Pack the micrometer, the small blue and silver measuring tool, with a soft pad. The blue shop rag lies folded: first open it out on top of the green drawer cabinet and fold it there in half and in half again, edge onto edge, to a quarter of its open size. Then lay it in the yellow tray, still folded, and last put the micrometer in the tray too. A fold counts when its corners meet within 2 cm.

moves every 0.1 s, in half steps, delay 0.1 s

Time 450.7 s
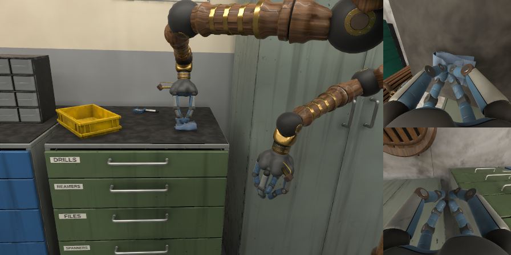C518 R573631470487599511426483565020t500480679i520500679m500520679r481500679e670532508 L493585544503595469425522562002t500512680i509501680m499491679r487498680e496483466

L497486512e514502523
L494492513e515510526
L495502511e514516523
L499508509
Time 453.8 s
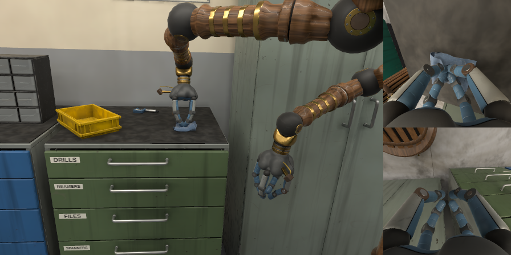C518 R573631469487599511426483565020t500480679i520500679m500520679r481500679e670532508 L493590542502595469425522562011t500517678i514501677m500486677r484499678e496485466

Lt500522500i519500501m500480501r482500501
Lt500519501m500491501r489500501
Lt500514501r492500501
Lt500509502i499500500r496500501
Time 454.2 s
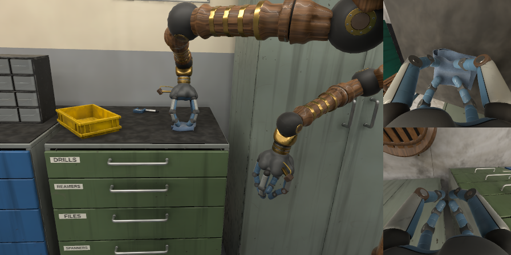C518 R573631469487599511426483565020t500480679i520500679m500520679r481500679e670532508 L493589542502595470425522562055t500538676i537500679m500463678r465500677e496485466

L502500497t500496500i489500496m500509496r508500497
L501500494t500485496i476500489m500522490r522499491
Lt500475491i465500481m500534481r534499482
L504498493t500480491i473500484
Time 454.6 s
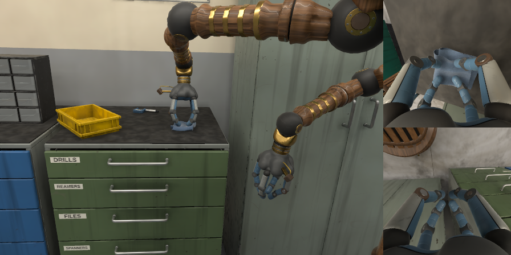C518 R573631470487599511426483565020t500480679i520500679m500520679r481500679e670532508 L493589542502595470425522562033t500530674i522500672m500477672r477500672e496485465

L504496493t500512507i521500510m500480510r479500510
L504494493i529498514
L501496494
L501496494t500507503
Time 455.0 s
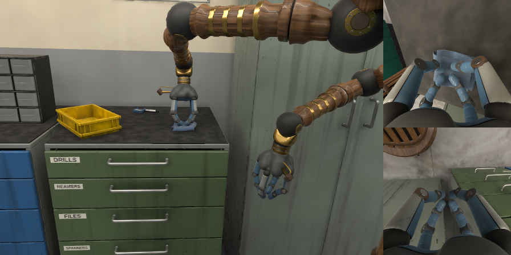C518 R573631469487599511426483565020t500480679i520500679m500520679r481500679e670532508 L493589541502595469425522562044t500532677i531500677m500469677r469500677e495484464

L501498494t500506502r495500501
L501500494m500498500r496500501
L501500494t500505501r496500501
L502500492
